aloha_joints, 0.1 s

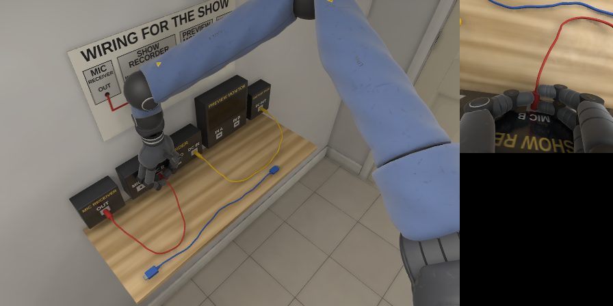R joints -48 126 32 106 -62 15 71, 709 -506 83, 1 -1 -100, 45 89 0, 5, tips 0 -16 158, 15 10 159, -15 13 160. Torso joints 709. Base. Camera 351 42 850, 17 -67 -72, -97 -25 0
[-0.845, 2.205, 0.552, 1.848, -1.082, 0.269, 1.234, 0.03, 0.000, -0.016, 0.158, 0.015, 0.010, 0.159, -0.015, 0.013, 0.160, 0.709, 0.000, 0.000, 0.000]

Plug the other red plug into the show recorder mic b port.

[-0.845, 2.206, 0.548, 1.840, -1.076, 0.260, 1.218, 0.00, 0.000, -0.006, 0.152, 0.015, 0.002, 0.155, -0.015, 0.003, 0.155, 0.709, 0.000, 0.000, 0.000]
